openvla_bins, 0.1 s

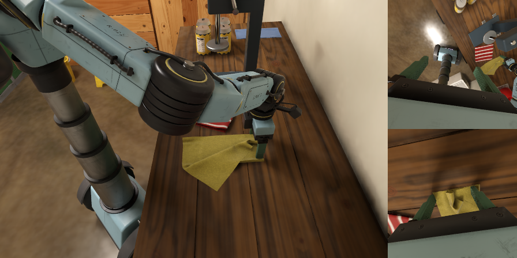R 187 40 741, 8 69 72, 3 72 -69, 84. L -146 -577 735, 7 70 71, 67 49 -55, 110. Camera 1484, -7 -70 -71

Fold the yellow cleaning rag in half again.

127 122 124 127 127 127 178 128 128 128 128 128 128 255
